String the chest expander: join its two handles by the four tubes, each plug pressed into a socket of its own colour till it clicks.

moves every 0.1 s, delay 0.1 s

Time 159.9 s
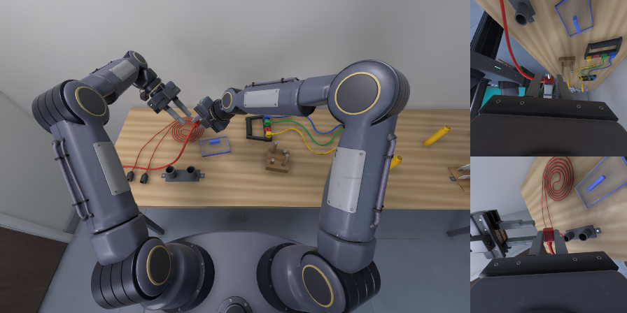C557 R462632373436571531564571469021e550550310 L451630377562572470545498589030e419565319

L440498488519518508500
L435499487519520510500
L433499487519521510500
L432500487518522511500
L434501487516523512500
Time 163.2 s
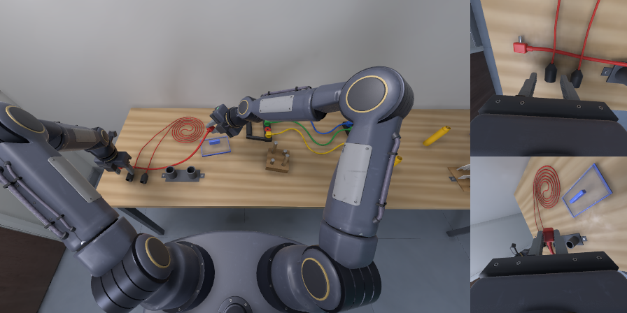C557 R475645377436571531564571469021e559556316 L381685349500600500600500499048e397564303

R522519505 L501519498
R516513503 L500511499
R510506501
R505502500 L501500499
hold
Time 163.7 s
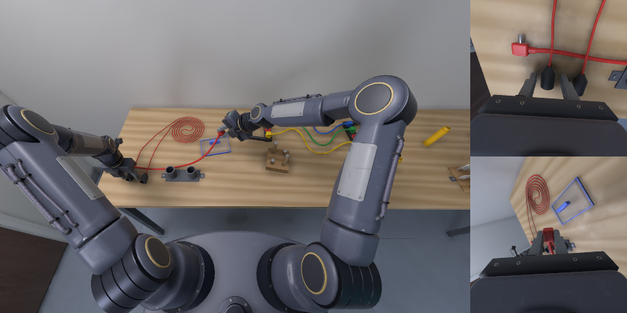C557 R483652379436571531564571469021e568563319 L382693348500600500600500499048e396569306

hold
L501499499500501500477
L500499499
L499499499500500500500
hold
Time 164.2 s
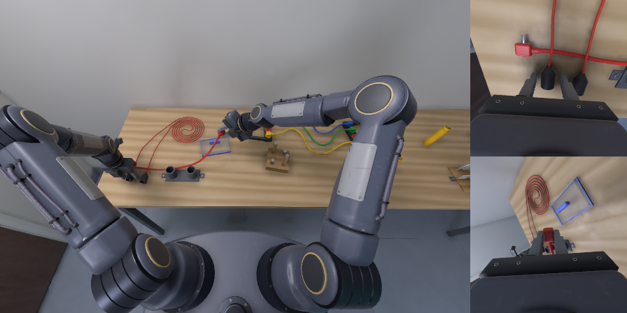C557 R483652379436571531564571469021e568563319 L381693348500600500600500498040e395569306

hold
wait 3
L501495499
L501490499
L501480499
L501470499
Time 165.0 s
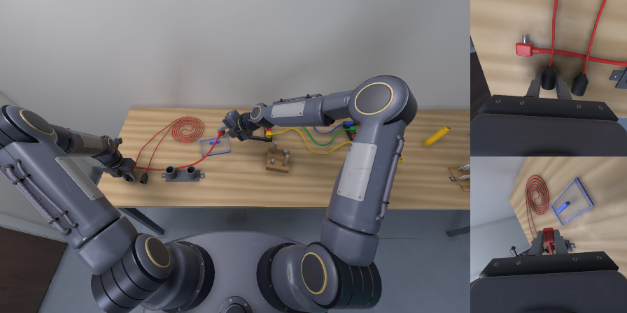C557 R483652379437571531564571469021e568563319 L382692348500600500600500499028e396569305

L501465500500501500507
L501467501
L500487499500500500500
hold
L500500500
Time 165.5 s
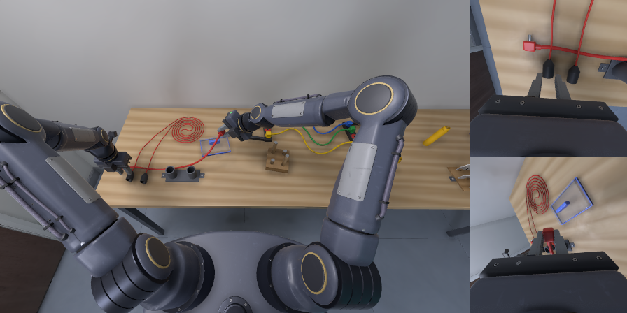C557 R483652379436571531564571469021e568563320 L381682348500600500600500499025e397562301

hold
L501498499500500500505
R504499499 L501495500
R508499500 L501490502
R516499501 L504482509
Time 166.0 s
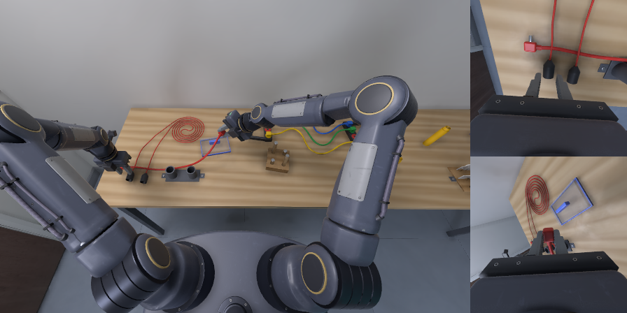C557 R484652379436571531564571469021e568564319 L381681348500600500600500499030e397562301

R523499502 L506475517
R527500502 L508478524
R526499502 L508485527
R519499502 L508493522
R511499501 L505498513
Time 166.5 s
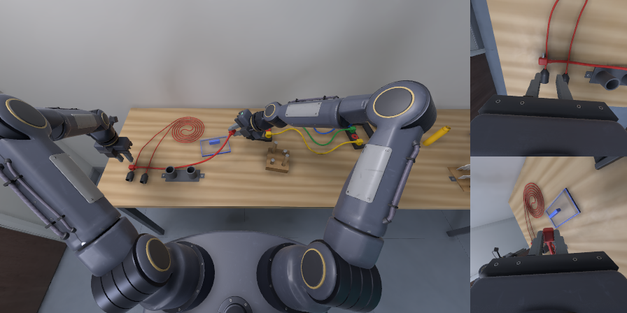C557 R495652381436571531564571469021e576565317 L384672359500600500600500499030e401560303

hold
L500499500
R501499499
hold
hold
hold
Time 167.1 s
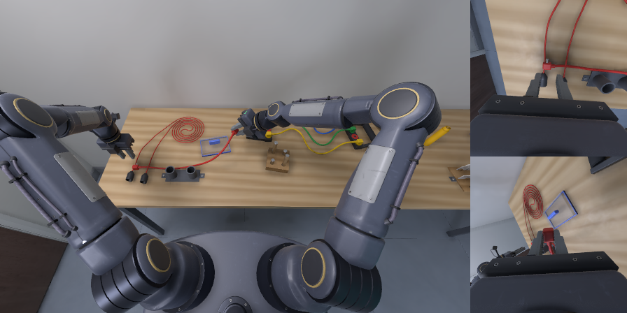C557 R497652381436571531564571469021e579565316 L385672362500600500600500499030e401561305

hold
L500500499
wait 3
R506499499 L506499499
R514499500 L514499498
R526499501 L525498499
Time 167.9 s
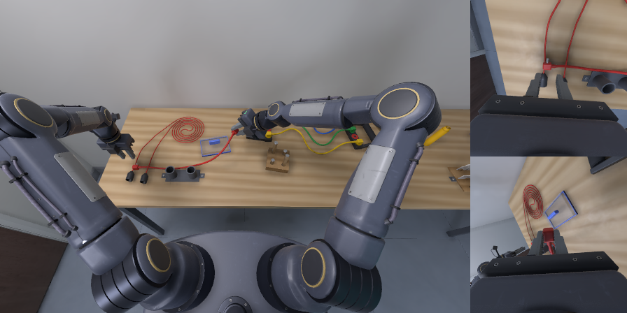C557 R497652381436571531564571469021e579565316 L385672362500600500600500499030e402561305

R536499502 L534498499
R542499503 L539498499
R542499503 L539499499
R534499502 L532499499
R525499502 L525500499
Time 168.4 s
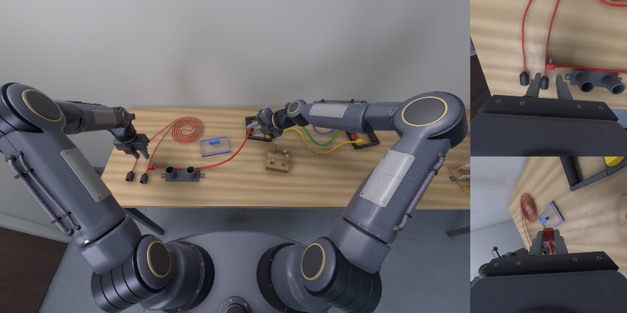C557 R515652382436571531564571469021e590567311 L401672362500600500600500499030e408557306

R513499501 L513499499
R505500500 L505500499
L501499499
R500499499
hold
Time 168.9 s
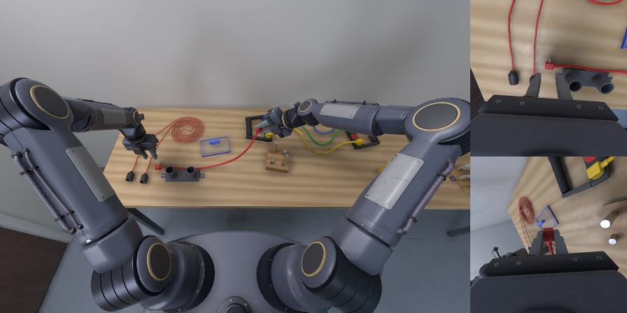C557 R522652383436571531564571469021e594568309 L408672361500600500600500499030e411556307

hold
L500504502
L501510505500499500500
L501519508
L501525510500498500500
L501530510
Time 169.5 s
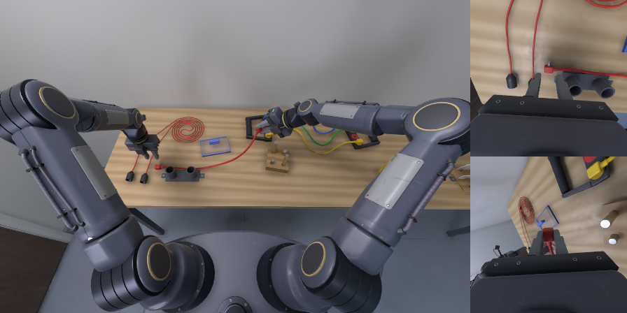C557 R522652383436571531564571469021e594568309 L409676364500600500600500500030e411560311

L501531508
L500528503
L500524500
L500516499
L500509499
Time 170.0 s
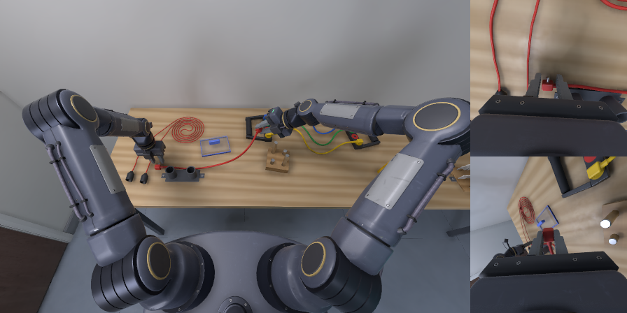C557 R522652383436571531564571469021e594568309 L409691367500600499600500501030e411571319

L500503499
hold
hold
L501499499501500500470
hold
